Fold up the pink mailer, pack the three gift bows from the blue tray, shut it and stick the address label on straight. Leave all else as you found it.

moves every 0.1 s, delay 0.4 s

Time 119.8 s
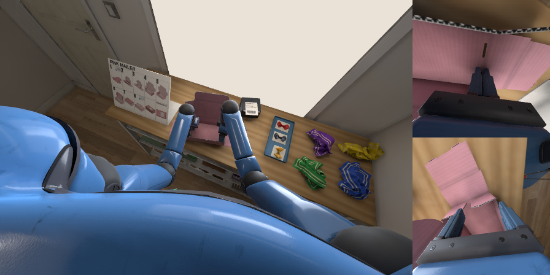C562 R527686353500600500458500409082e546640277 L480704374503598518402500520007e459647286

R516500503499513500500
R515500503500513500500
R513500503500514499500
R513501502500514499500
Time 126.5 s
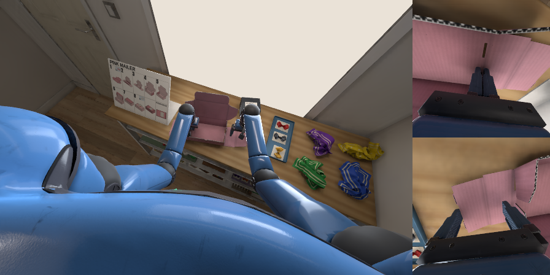C562 R550698358496600501402496517091e556639279 L479704375503598519402499520007e459647286

R496495502
R495495502
R495495502
R495496502
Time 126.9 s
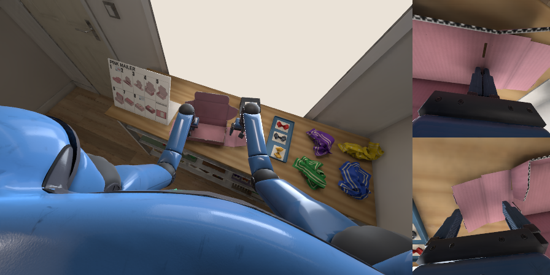C562 R549696358496600501402496517091e555639279 L479704375503598519402499520007e459647286

R496496502
R496495502
R496495502
R497495502
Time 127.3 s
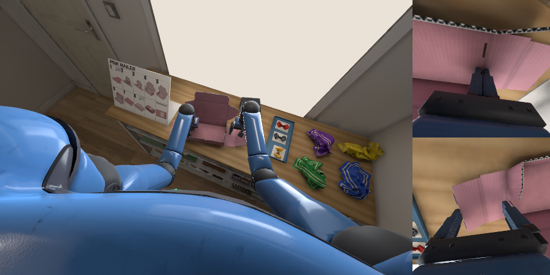C562 R549693359496600501402496517091e555639279 L479704375503598519402499520007e459647286

R497496502
R497496502
R497495501
R497495501
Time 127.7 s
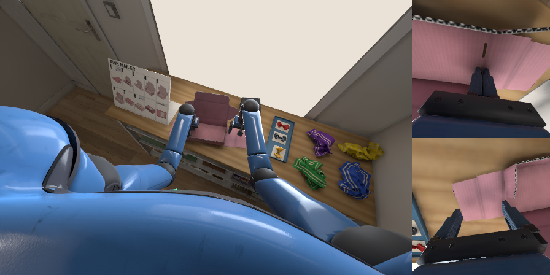C562 R547691359495600501402495517090e555639279 L480704375503598518402500520007e459647286

R497496502
R497496502
R497496501
R497496501
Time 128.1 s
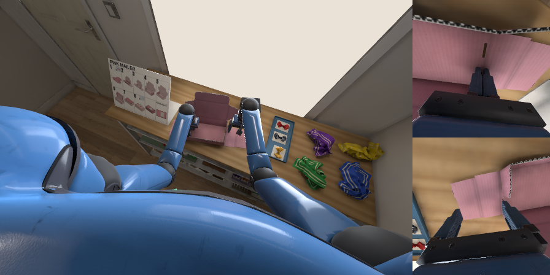C562 R546689359495600501402495517090e554639280 L480704375503598518402500520007e459647286

R496496502
R496497502
R497497501
hold
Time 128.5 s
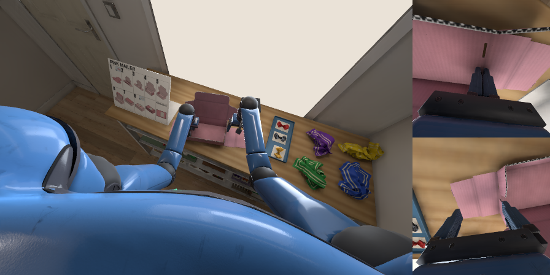C562 R544687359495600501402495517090e554638280 L480704375503598519402500520007e459647286

hold
hold
R503503501
R507506500
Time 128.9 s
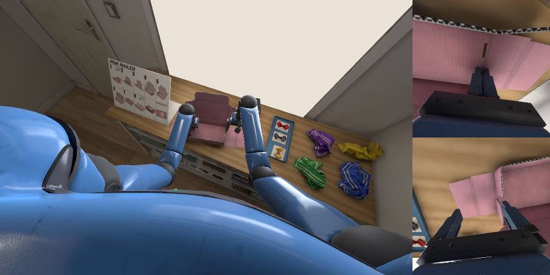C562 R543685359495600501402495517090e553638281 L480704375503598519402500520007e459647286

R512510499
R515514499
R514517499
R512518499500500499500
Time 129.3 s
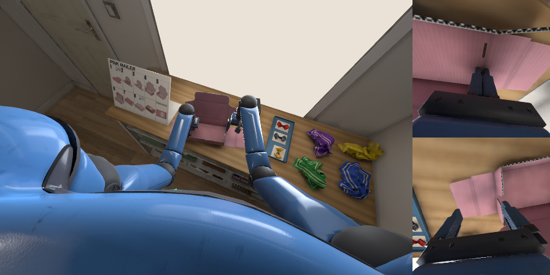C562 R544686359495600501402495517090e554638280 L480704375503598518402500520007e459647286

R510519499
R508520499
R505520499
R504520500
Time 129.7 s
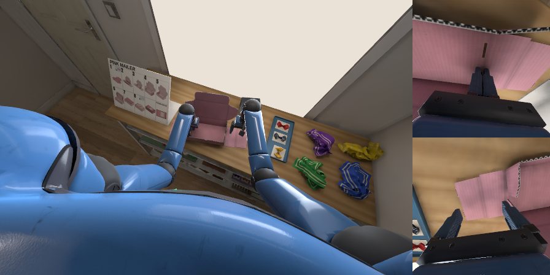C562 R550693358496600501402495517090e556639279 L480704375503598518402500520007e459647286

R502516500
R501510501
R500505501
hold
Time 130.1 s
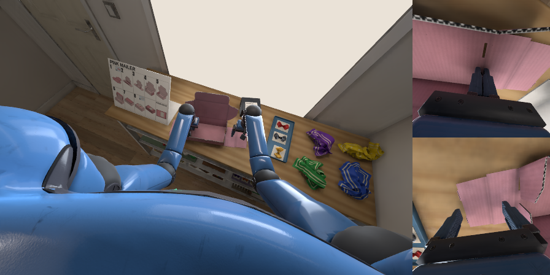C562 R553701358496600501402496517090e557640278 L480704375503598518402500520007e459647286

hold
R499501501
R498503502
R498503502
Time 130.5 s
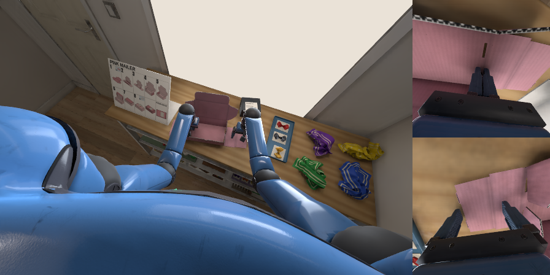C562 R553704358496600501402496517090e557640278 L480704375503598519402500520007e459647286

R499503502
R499502501
R498502501
R497502501
R496502502
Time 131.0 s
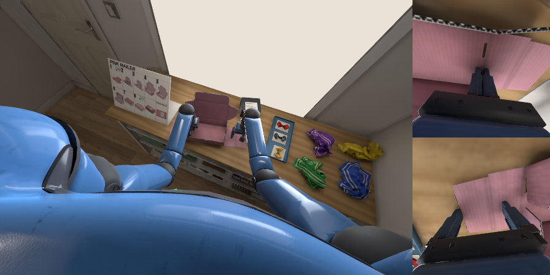C562 R553705358496600501402496517090e557639279 L480704375503598519402500520007e459647286

R496501502
R496501501
R497501501
hold
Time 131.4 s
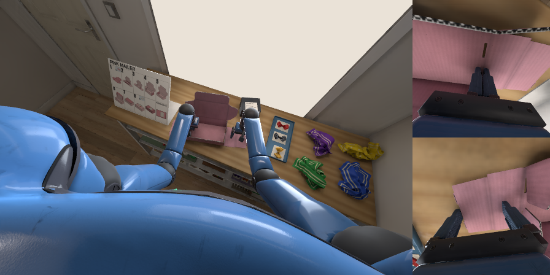C562 R552705358497600501401497517091e556639279 L479704375503598519402500520007e459647286

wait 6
R497500501
R497499501
R497498502
R497497502
R497497502
R496497502
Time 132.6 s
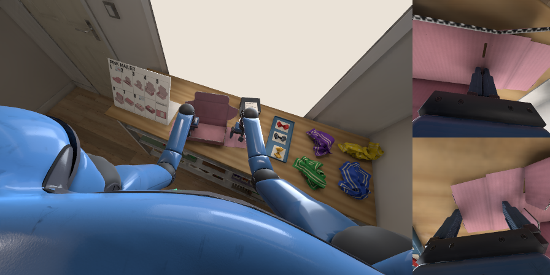C562 R551705358497600501401497517092e556639279 L479704375503598519402499520007e459647286

R496496502
R496496502
R496496502
R496495502
